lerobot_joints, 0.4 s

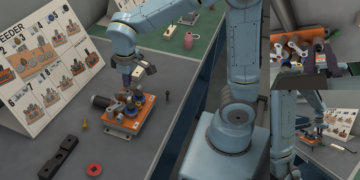R joints -11 4 8 116 -20 70 -4, 406 121 85, 0 0 -100, 8 -100 0, 18. Torso joints 356. Camera 63 773 698, 33 -68 -66, -91 -41 -3
{"j1.pos": -11.3, "j2.pos": 4.2, "j3.pos": 8.4, "j4.pos": 116.3, "j5.pos": -20.0, "j6.pos": 70.0, "j7.pos": -3.9, "grip.pos": 25, "t1.pos": 355.6}

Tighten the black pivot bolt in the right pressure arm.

{"j1.pos": -9.0, "j2.pos": 3.5, "j3.pos": 10.7, "j4.pos": 117.5, "j5.pos": -19.9, "j6.pos": 69.5, "j7.pos": -49.5, "grip.pos": 25, "t1.pos": 355.5}
